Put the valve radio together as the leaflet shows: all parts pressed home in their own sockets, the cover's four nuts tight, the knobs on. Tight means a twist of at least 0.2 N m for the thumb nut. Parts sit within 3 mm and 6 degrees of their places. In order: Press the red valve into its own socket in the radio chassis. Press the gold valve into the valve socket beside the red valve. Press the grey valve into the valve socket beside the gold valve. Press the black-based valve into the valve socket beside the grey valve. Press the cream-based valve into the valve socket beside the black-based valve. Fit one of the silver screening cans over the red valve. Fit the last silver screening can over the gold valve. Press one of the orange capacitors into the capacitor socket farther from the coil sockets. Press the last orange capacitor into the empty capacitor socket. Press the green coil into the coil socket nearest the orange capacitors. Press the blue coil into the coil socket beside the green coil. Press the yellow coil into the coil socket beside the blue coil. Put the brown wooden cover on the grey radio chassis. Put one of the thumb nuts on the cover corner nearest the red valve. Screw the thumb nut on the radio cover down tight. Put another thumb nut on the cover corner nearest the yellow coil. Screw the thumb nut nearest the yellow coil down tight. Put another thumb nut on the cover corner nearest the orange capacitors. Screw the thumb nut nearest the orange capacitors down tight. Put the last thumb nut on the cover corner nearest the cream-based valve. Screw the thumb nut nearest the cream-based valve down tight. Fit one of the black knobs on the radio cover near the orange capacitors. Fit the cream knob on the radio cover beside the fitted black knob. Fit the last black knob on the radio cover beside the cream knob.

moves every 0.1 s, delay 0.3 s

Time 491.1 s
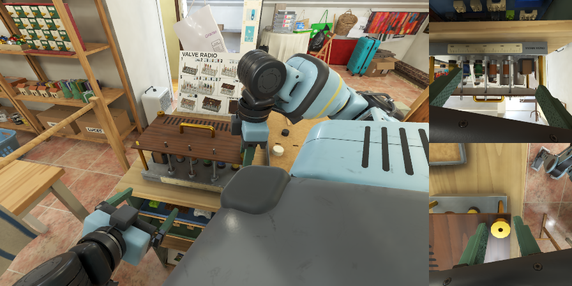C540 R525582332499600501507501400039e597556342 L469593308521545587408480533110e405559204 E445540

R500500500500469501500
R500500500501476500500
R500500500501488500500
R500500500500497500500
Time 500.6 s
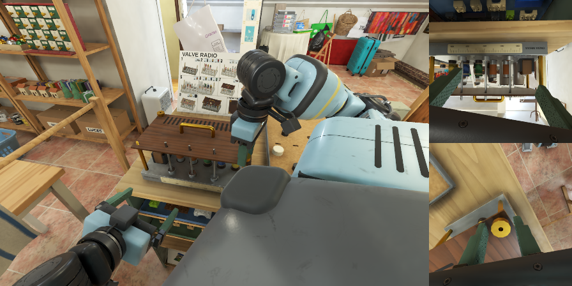C540 R525582332499600501456500410039e596557342 L469593308521545587408480533110e405559204 E445540

R500500499500469500500
R500500500500469499500
R500500501500469500500
R500500500500469500500
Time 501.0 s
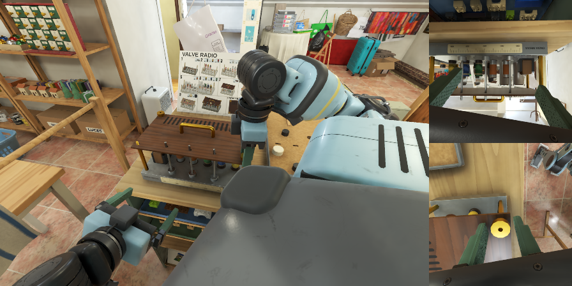C540 R525582332499600501501501400039e596558342 L469593308521545587408480533110e405559204 E445540

R501500500500469500500
R500500500501469500500
R500500500501476500500
R500500500500488500500
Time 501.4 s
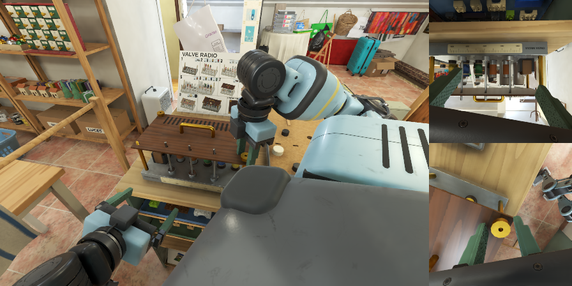C540 R525582332499600500545501411039e596558342 L469593308521545587408480533110e405559204 E445540

hold
R500500500500500500500
hold
hold
